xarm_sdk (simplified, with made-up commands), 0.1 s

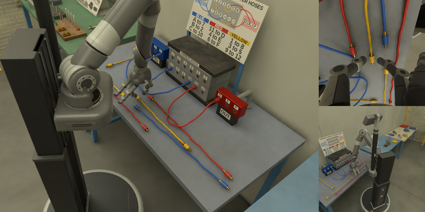R 293 334 63, -3 11 -99, -93 -38 -1, 29, tips 0 -27 176, 30 125 157, 0 25 178, -30 123 158. Base. Camera 228 -830 1026, 11 73 -67, 99 -11 5
arm.set_servo_cartesian([293.2, 334.3, 62.8, -179.2, 6.4, -67.8])
arm.set_gripper_position(159)
arm.move_thumb(0.0, -26.9, 176.2)
arm.move_index(30.3, 124.9, 156.7)
arm.move_middle(0.0, 25.0, 178.3)
arm.move_ring(-30.3, 123.1, 158.5)
base.move(0.0, 0.0, 0.0)

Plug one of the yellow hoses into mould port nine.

arm.set_servo_cartesian([293.2, 334.5, 57.6, -179.2, 6.4, -67.8])
arm.move_thumb(0.0, -26.6, 176.1)
arm.move_index(30.3, 124.3, 157.0)
arm.move_middle(0.0, 24.9, 178.4)
arm.move_ring(-30.3, 125.4, 156.9)
